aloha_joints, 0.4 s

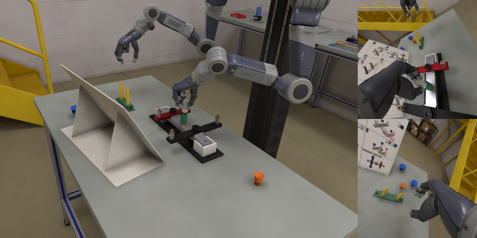R joints 92 20 -64 108 24 -78 -5, 424 -405 192, 0 0 -100, 97 -25 0, 39, tips 15 19 125, 23 73 126, 6 74 125, -10 41 66, -22 39 60. L joints 40 8 -66 102 31 -74 -36, 384 0 134, -1 -3 -100, -45 89 -2, 12, tips 14 -30 124, 23 -60 126, 6 -55 125, -10 -43 56, -22 -42 51. Torso joints 770. Base. Camera 962 792 635, -50 -71 -50, -83 55 5
[0.704, 0.141, -1.145, 1.776, 0.534, -1.296, -0.629, 0.13, 0.014, -0.030, 0.124, 0.023, -0.060, 0.126, 0.006, -0.055, 0.125, -0.010, -0.043, 0.056, -0.022, -0.042, 0.051, 1.607, 0.352, -1.123, 1.877, 0.414, -1.366, -0.096, 0.41, 0.015, 0.019, 0.125, 0.023, 0.073, 0.126, 0.006, 0.074, 0.125, -0.010, 0.041, 0.066, -0.022, 0.039, 0.060, 0.770, 0.000, 0.000, 0.000]

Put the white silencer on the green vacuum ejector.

[0.708, 0.130, -1.145, 1.763, 0.529, -1.283, -0.644, 0.00, 0.016, -0.046, 0.120, 0.022, -0.049, 0.122, 0.006, -0.051, 0.123, -0.010, -0.043, 0.056, -0.021, -0.041, 0.051, 1.606, 0.353, -1.122, 1.876, 0.414, -1.366, -0.095, 0.41, 0.015, 0.019, 0.124, 0.023, 0.073, 0.126, 0.006, 0.074, 0.125, -0.010, 0.041, 0.065, -0.021, 0.039, 0.060, 0.770, 0.000, 0.000, 0.000]
